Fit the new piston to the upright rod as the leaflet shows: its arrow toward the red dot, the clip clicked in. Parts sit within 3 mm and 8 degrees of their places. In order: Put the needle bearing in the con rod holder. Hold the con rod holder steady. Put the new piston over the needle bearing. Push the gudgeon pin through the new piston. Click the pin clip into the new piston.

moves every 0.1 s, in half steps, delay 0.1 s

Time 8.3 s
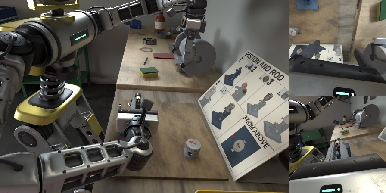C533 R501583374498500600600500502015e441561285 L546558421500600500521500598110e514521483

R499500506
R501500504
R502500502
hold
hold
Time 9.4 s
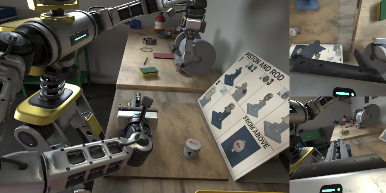C533 R500583376498500600600500502015e442561285 L546558421500600500521500598110e514521483

hold
hold
hold
hold
R499500494
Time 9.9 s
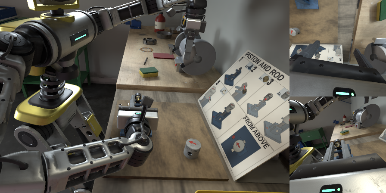C533 R501583376498500600600500502023e442561285 L546558421500600500521500598110e514521483

R498500489
R501500488
R500500490
hold
hold
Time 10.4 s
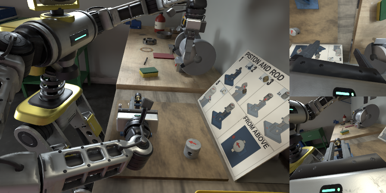C533 R500583374498500600600500502023e441561285 L546558421500600500521500598110e514521483

R500500500500500500484
hold
hold
hold
R500500502
R501500506
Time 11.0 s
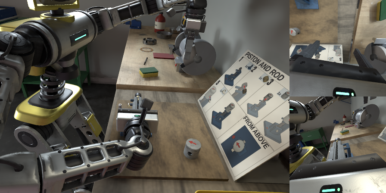C533 R500583374499500600600500501003e441561285 L546558421500600500521500598110e514521483

R500500510
R500500510
R500500508
R501500506
R499500506
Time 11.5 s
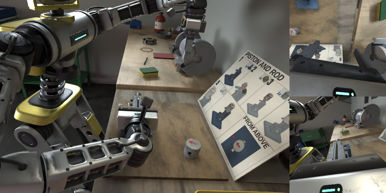C533 R501583376498500600600500502003e442561285 L546558421500600500521500598110e514521483

hold
hold
hold
R502502488498500500540
R510504471491502502540
R537508452467510510540
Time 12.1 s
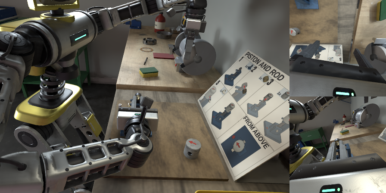C533 R501583374499502600600500501027e442561285 L546558421500600500521500598110e514521483

R562516446441516516530e512438492
R578520449426520521500
R587520457421524524500
R588518459419526524500
R586518459417524524500
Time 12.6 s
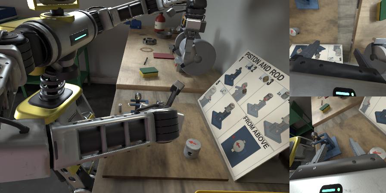C533 R520587361509559580597512479072e449546285 L546558421500600500521500598110e514521483

R587518457415524523500e604410571
R585520456418524522500e605416592
R576530461425524519500
R560540466435520517500
R535538479456512513500
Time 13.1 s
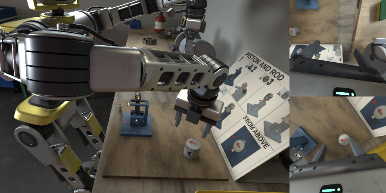C533 R543594350504599516587504451072e475526305 L546558421500600500521500598110e514521483

R512534492476506507500
R500522498
hold
hold
hold
hold
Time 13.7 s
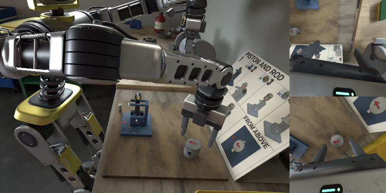C533 R546599348500600500585500447072e483526316 L546558421500600500521500598110e514521483

hold
R498502502
hold
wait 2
R498512500
R498526500
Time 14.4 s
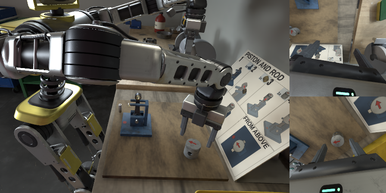C533 R546600348500600500585500447072e483526316 L546558421500600500521500598110e514521483

R498530500
R500528500
R500522500
R500514500
hold
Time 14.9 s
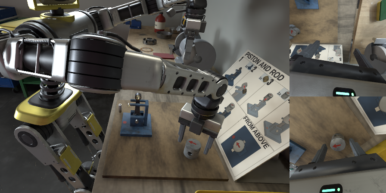C533 R545607348500600500585500447072e484530316 L546558421500600500521500598110e514521483

hold
R502500500500500500460
R502500500500500500460
R500500500500500500460
R498500500500500500460
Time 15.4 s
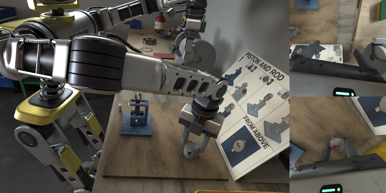C533 R545607348500600500585500447046e484530316 L546558421500600500521500598110e514521483

R500500500500500500490
R500500500500500500490
R500500500500500500490
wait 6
R500498498
hold
hold
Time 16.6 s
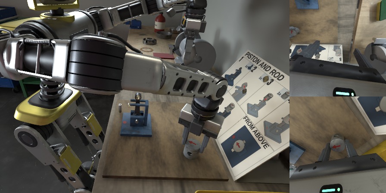C533 R545607347500600500585500447046e484530316 L546558421500600500521500598110e514521483

hold
R500482502
R497462504500498500500
R486432509500490500500
R472408519500480502500
R452398533500474502500e470438490
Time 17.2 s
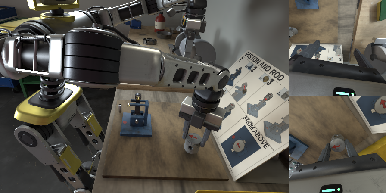C533 R544599348500600500586500450046e482526315 L546558421500600500521500598110e514521483

R433404545500470500500e466438489
R419416555500468500500e464446488
R410428561500468502500e465454491
R403442565500468502500e470460496
R400456567500470502500e476466499
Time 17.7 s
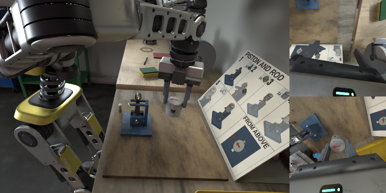C533 R525574361501600500597499476046e473510312 L546558421500600500521500598110e514521483

R405474564502474502500e483472505
R417488556502478502500
R443502539502486500500
R468510524500492500500
R488508510
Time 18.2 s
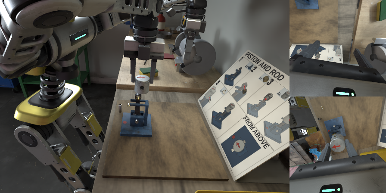C533 R502568376501600500600499499046e469504313 L546558421500600500521500598110e514521483

R497502504
hold
hold
R500510502
R500518502
